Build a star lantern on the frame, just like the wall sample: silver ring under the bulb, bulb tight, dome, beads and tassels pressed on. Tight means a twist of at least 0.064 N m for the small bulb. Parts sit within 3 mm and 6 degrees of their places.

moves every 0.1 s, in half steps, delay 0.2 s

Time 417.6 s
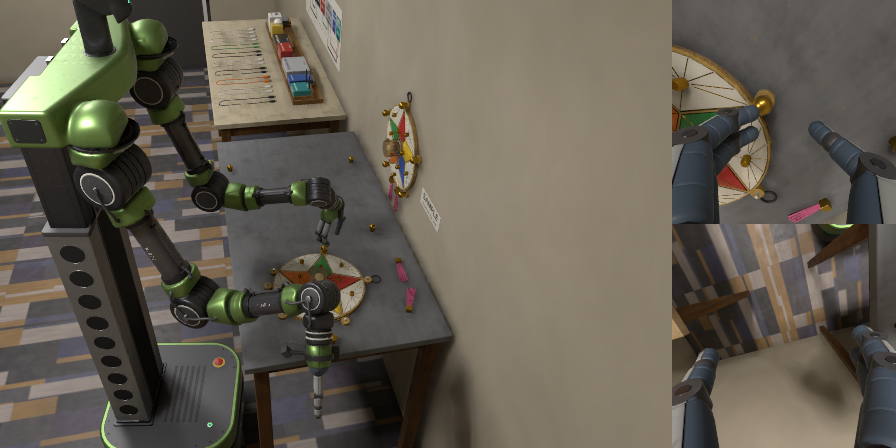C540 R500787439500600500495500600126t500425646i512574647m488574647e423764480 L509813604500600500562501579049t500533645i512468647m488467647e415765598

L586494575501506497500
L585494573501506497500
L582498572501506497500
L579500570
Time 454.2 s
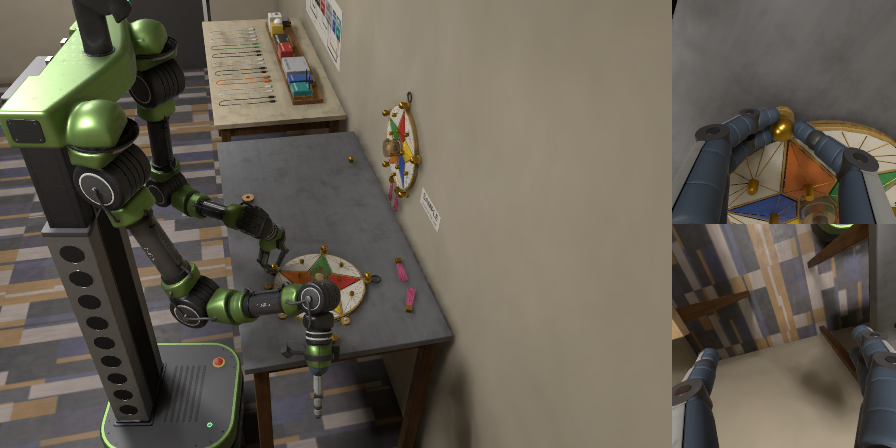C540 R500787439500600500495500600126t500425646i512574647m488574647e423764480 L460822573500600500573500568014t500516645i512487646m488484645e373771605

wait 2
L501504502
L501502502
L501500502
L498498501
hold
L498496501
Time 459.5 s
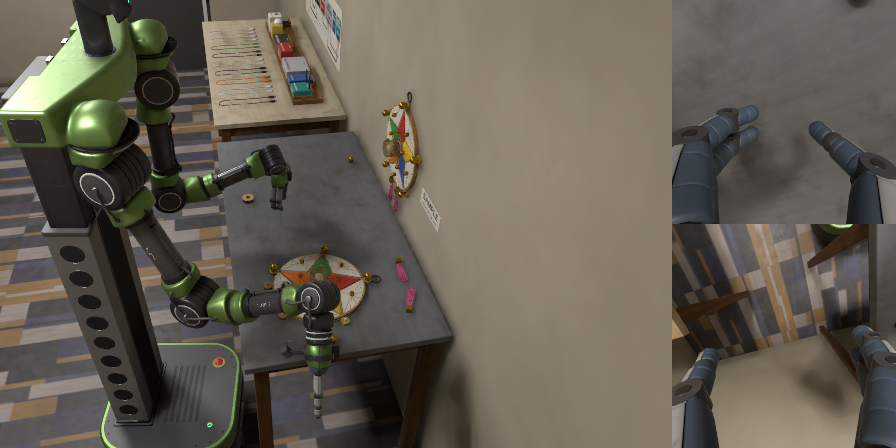C540 R500787439500600500495500600126t500425646i512574647m488574647e423764480 L460810648500600499517501598049t500533645i512467647m488468646e380772600

L499492628502468499500
L498494627502468499500
L496496626502468499500
L493496625503468501500
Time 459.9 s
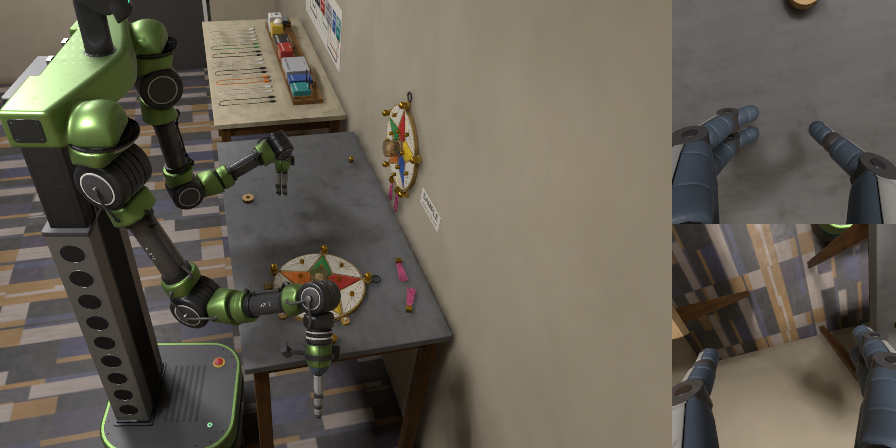C540 R501787439499600500495500600126t500425646i512574647m488574647e423764480 L460809670500600499498501600049t500533645i512467647m488468646e391771607

L494494622503468501500
L495492617503470501500
L498494606502474499500
L499498592500478500500
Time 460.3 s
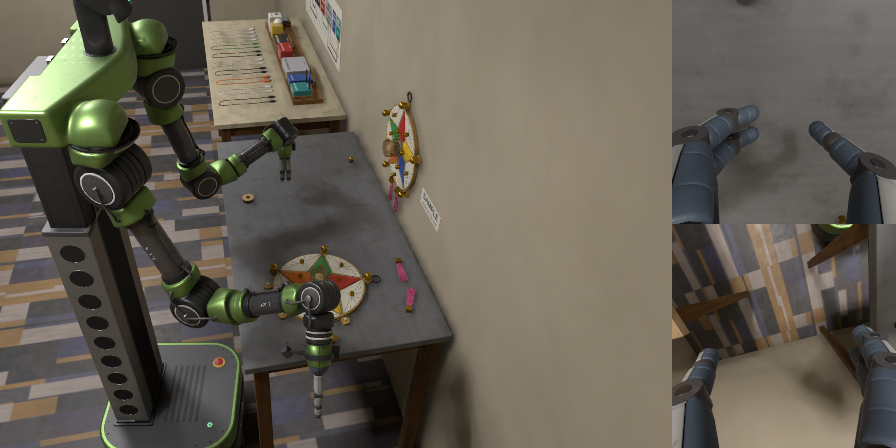C540 R500787439500600500495500600126t500425646i512574647m488574647e423764480 L459809694500600500477500597049t500533645i512467647m488468646e401768619

L500500570500482500500
L501498553503486501500
L501498537503490501500
L500498528503492501500
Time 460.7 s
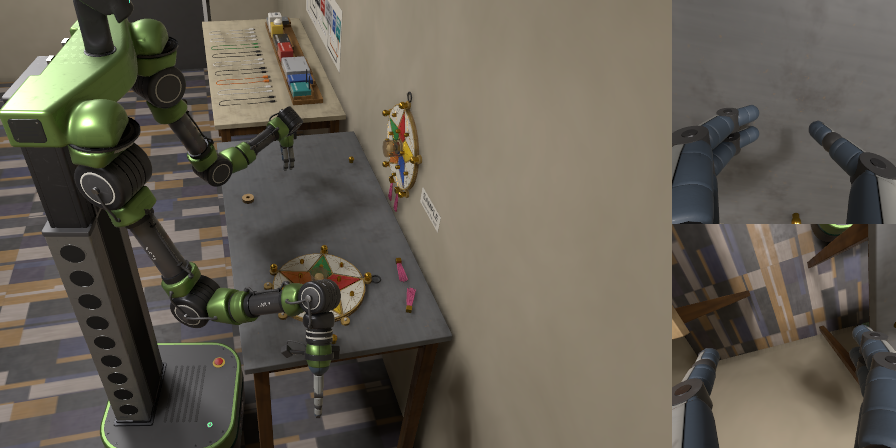C540 R500787440499600500495500600126t500425646i512574647m488574647e423764480 L460809707500600499467501594049t500533645i512467647m488468646e407763629

L501498521500494500500
L501498518500494500500
hold
hold
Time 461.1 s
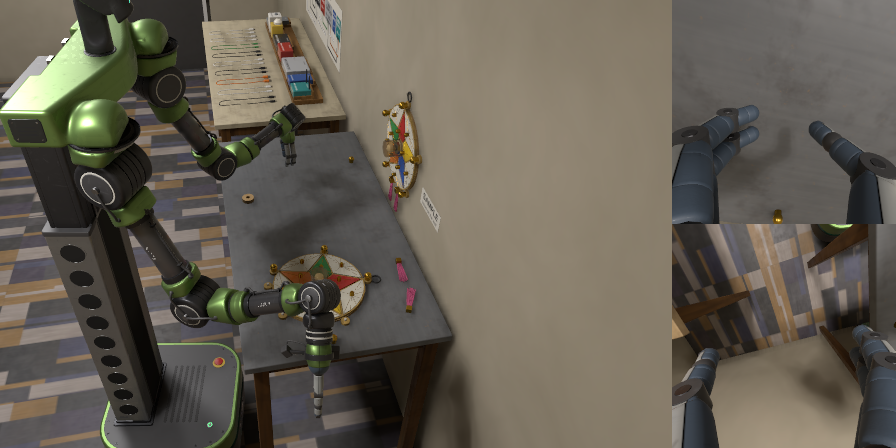C540 R500787439499600500495500600126t500425646i512574647m488574647e423764480 L460809712499600500462500593049t500533645i512467647m488468646e410761632

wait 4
L498498497
hold
hold
hold
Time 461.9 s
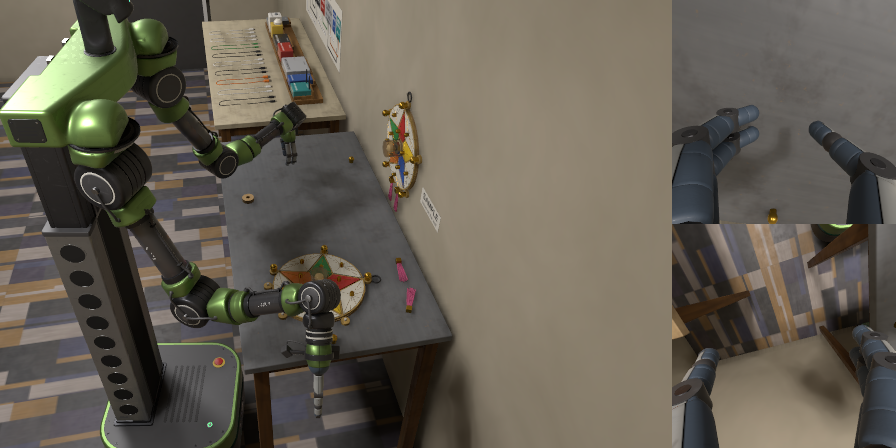C540 R500787440499600500495500600126t500425646i512574647m488574647e423764480 L460809713499600500461500592049t500533645i512467647m488468646e410761633

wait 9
R501504513500494500500t500504500i500496500m500496500
R504510530500486500500t500512500i500488500m500488500
R507516554500476500500
R507520570500470500500t500511499i500489499m500489499
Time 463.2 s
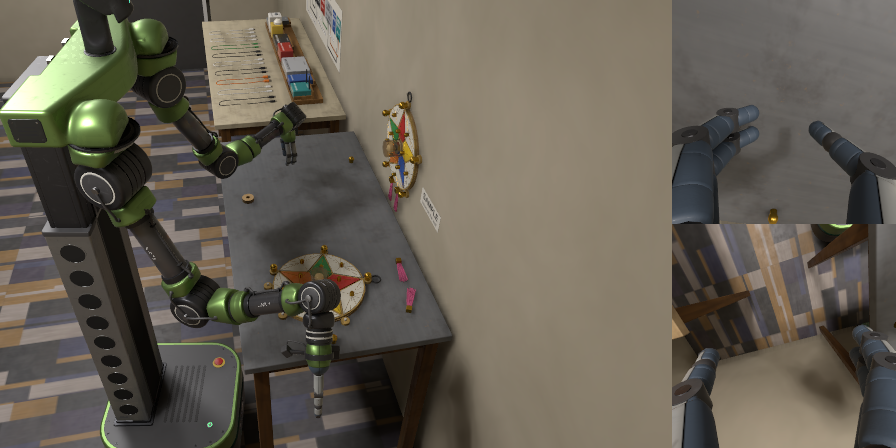C540 R501787441499600500493500600126t500427646i512571647m488571647e423764481 L460809713499600500461500592049t500533645i512467647m488468646e410761633

R505522583500464500500t500511499i500490499m500490499
R505524590502462499500t500511500i500489500m500489500
R506522592502460499500t500512500i500488500m500488500
R508524593502460499500t500513500i500487500m500487500
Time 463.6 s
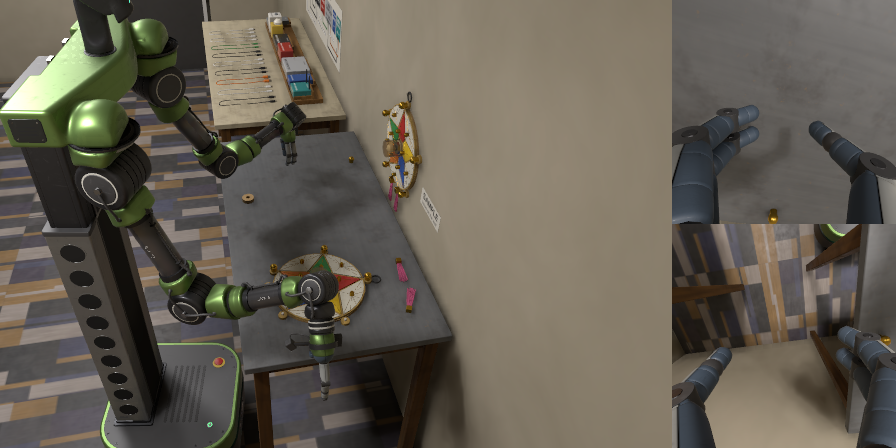C540 R502791453499600499475500597097t500442645i512557646m488557646e418766485 L460809713499600500461500592049t500533645i512467647m488468646e410761633

R512522591502460499500t500512500i500488500m500488500
R513522592502460499500t500512500i500488500m500488500
R516522593502460499500t500504500i500497500m500497500
R516524593502460499500t500514498i500489499m500489499
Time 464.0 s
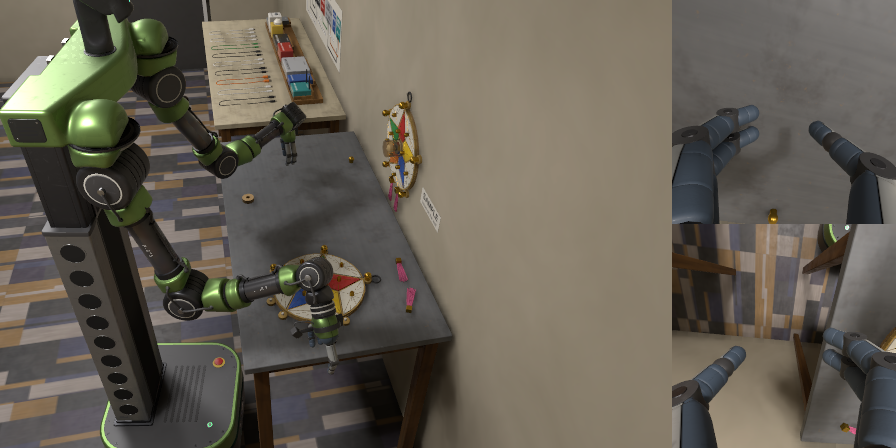C540 R504795471499600500450500587066t500458645i512541647m488541647e414768489 L460809713499600500461500592049t500533645i512467647m488468646e410761633

R517526595502460499500t500501500i500499500m500499500
R515528596502460499500t500513498i500490499m500490499
R512532595502460499500t500498501i500500501m500500501
R510536592502460499500
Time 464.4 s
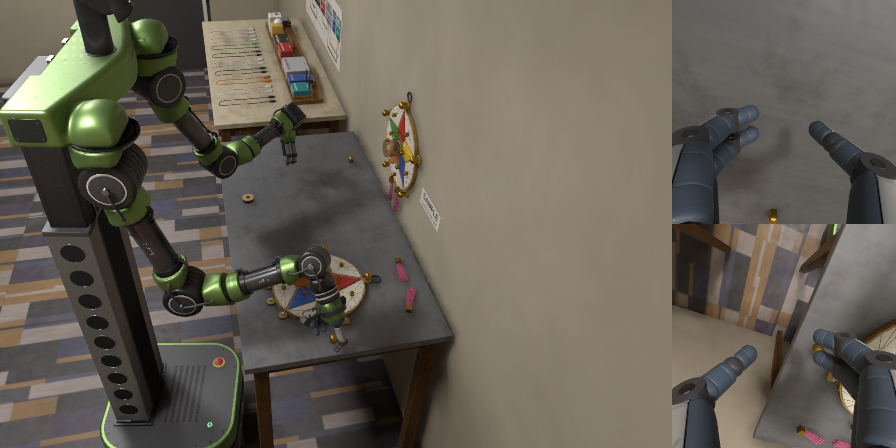C540 R507800488499600500431500572052t500466645i512535646m488535646e413768493 L460809713499600500461500592049t500533645i512467647m488468646e410761633

R509544578502466499500
R510548559502474499500
R507548535
R505544516t500499500
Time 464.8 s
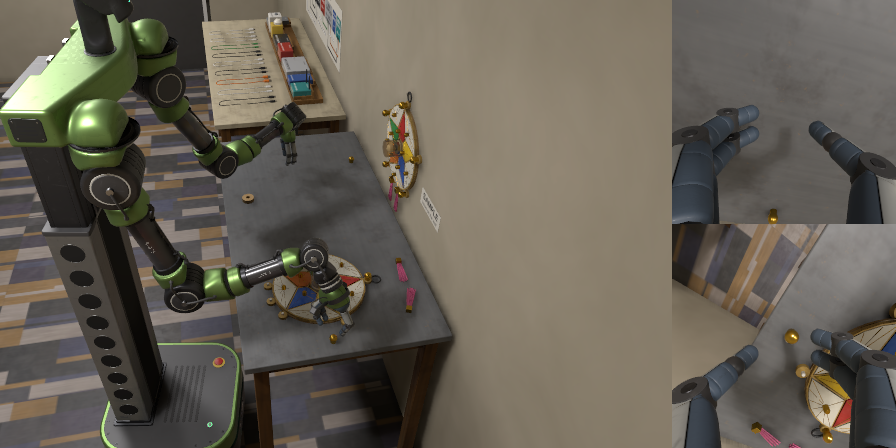C540 R509806501499600500418500557053t500465646i512535647m488535647e412768495 L460809713499600500461500592049t500533645i512467647m488468646e410761633

R502538503502498499500
R499530498
hold
hold
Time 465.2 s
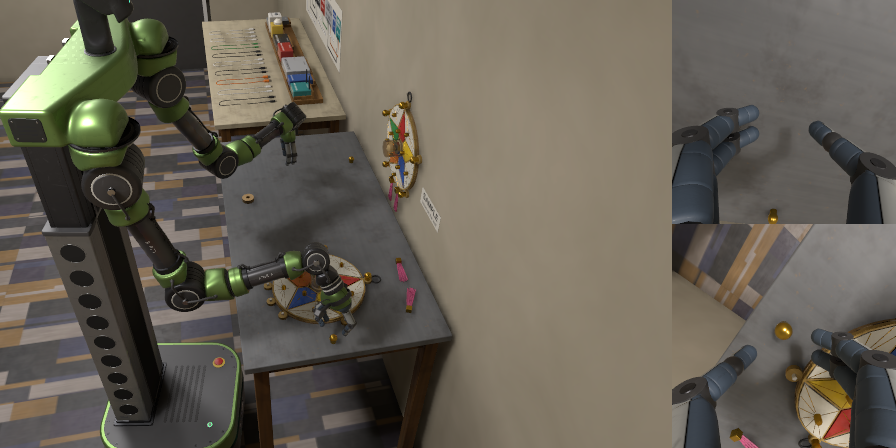C540 R510814505499600500416499554054t500464646i512535647m488535647e412768496 L460809713499600500461500592049t500533645i512467647m488468646e410761633

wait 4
R498500497
hold
hold
R498502497t500503499i500497499m500497499
R500508496499500498500t500513498i500490498m500490498
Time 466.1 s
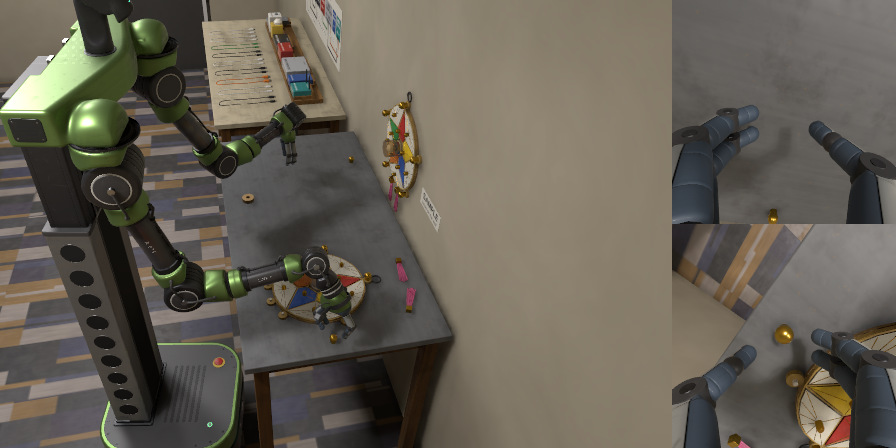C540 R510815504500600501416499554054t500464646i512535647m488535647e411768495 L460809713499600500461500592049t500533645i512467647m488468646e410761633

R499512494t500503499i500497499m500497499
R497514495497500499500t500512498i500490499m500491499
R498514497t500497501i500501501m500501501
R499514498t500498501
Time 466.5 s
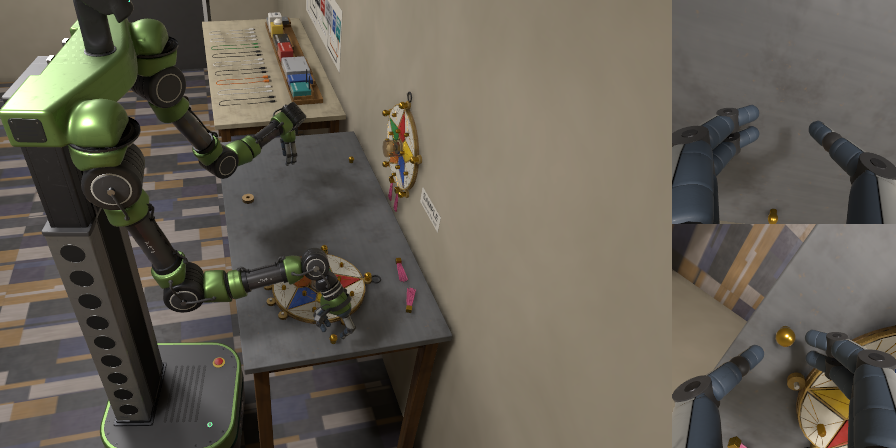C540 R510817504500600499416500554037t500473644i512527646m488528646e411768495 L460809713499600500461500592049t500533645i512467647m488468646e410761633

R500514500
R499514498
R499514498t500500501i500499500m500499500
R499512498t500501500i500499500m500499500
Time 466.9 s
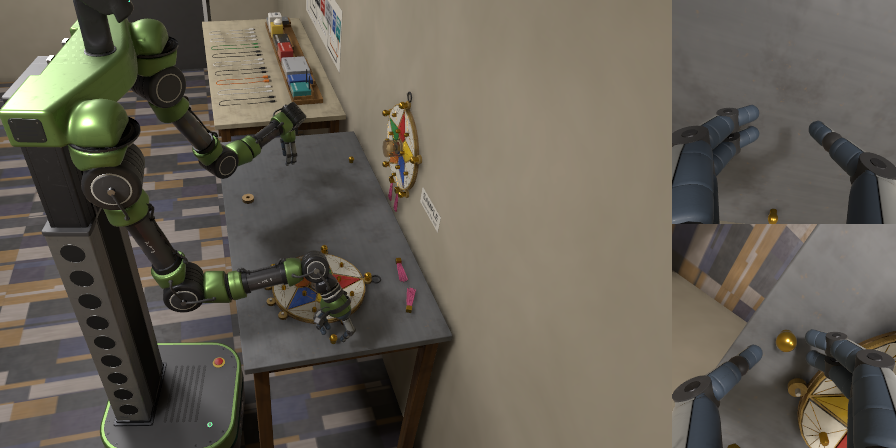C540 R511820504500600499416501554043t500469645i512529647m488529647e411768495 L460809713499600500461500592049t500533645i512467647m488468646e410761633

R499512498t500501500
R499512498
R498512497
R498512497
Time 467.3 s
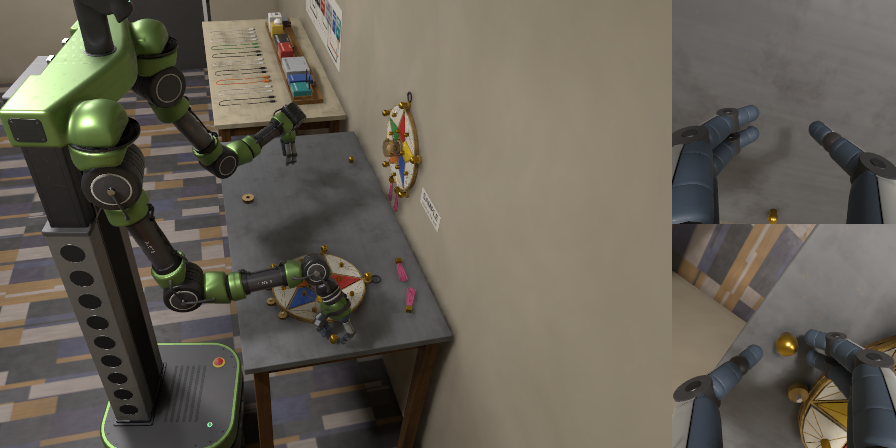C540 R511822504500600499416501554041t500470645i512528647m488528647e411768495 L460809713499600500461500592049t500533645i512467647m488468646e410761633

R498510497
R499506498
hold
hold
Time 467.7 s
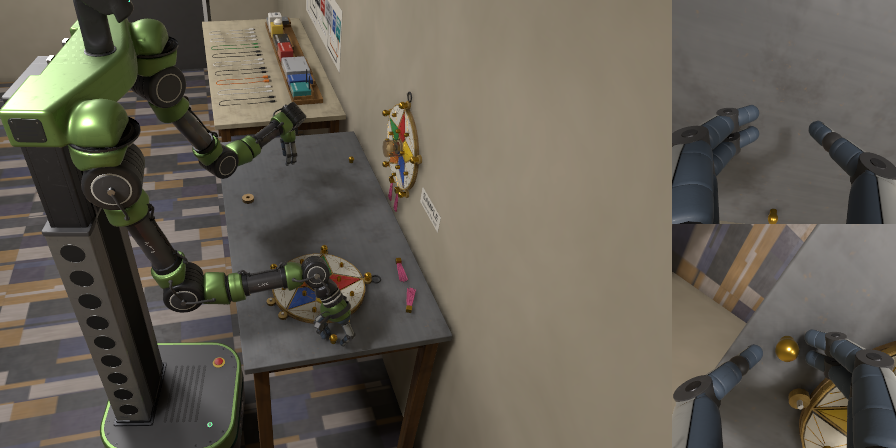C540 R511824504500600499416501554041t500470645i512528647m488528647e411768495 L460809713499600500461500592049t500533645i512467647m488468646e410761633

R497498499t500502500i500498500m500498500
hold
R496498500t500507499i500494499m500494499
Rt500505500i500495500m500495500
Rt500504500i500495500m500495500
Rt500504500i500496500m500496500
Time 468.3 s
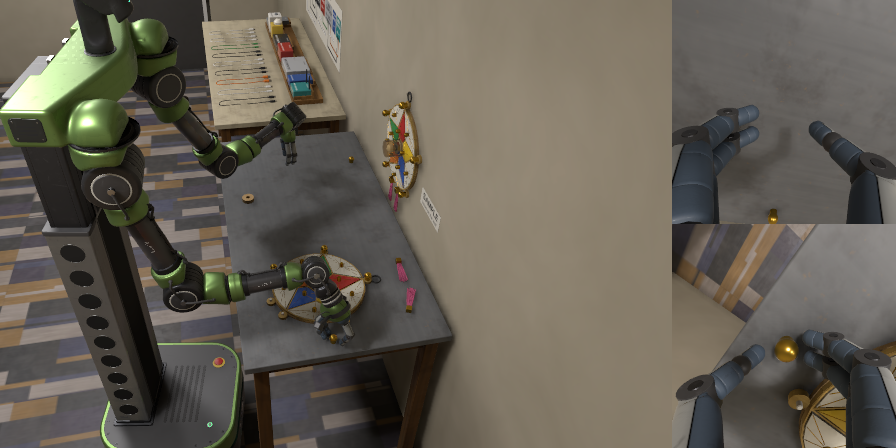C540 R510824504500600499416501554032t500475645i512524646m488524646e411768495 L460809713499600500461500592049t500533645i512467647m488468646e410761633

Rt500504500i500495500m500496500
Rt500504500i500495500m500495500
Rt500504500i500496500
Rt500504500i500496500m500496500
Rt500504500i500495500m500495500
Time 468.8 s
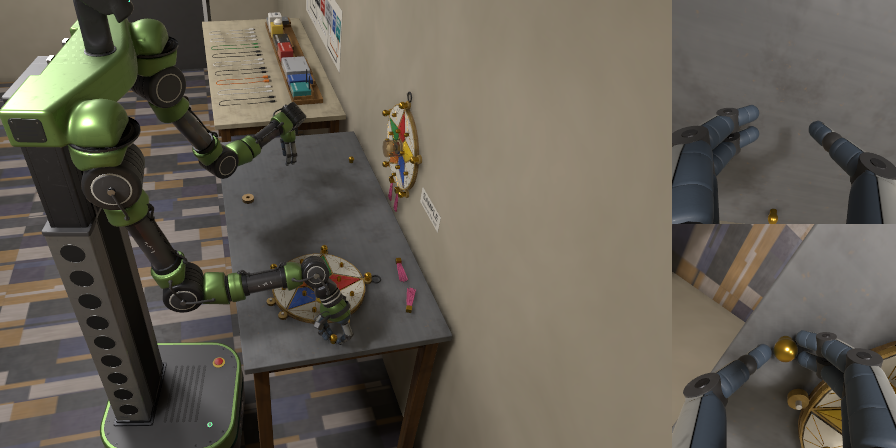C540 R510824504500600499416501554022t500480645i512518646m488519646e411768495 L460809713499600500461500592049t500533645i512467647m488468646e410761633

Rt500499500
Rt500501500i500499500m500499500
Rt500507497i500496498m500496498
Rt500514495i500493497m500493497
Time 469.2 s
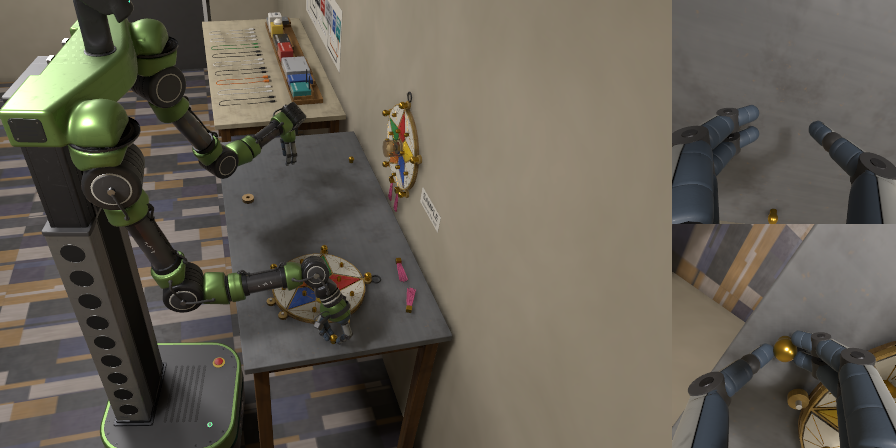C540 R510824504500600499416501554018t500481646i512515647m488516647e411768495 L460809713499600500461500592049t500533645i512467647m488468646e410761633

Rt500515494i500491496m500491496
Rt500513495i500490496m500490496
hold
hold
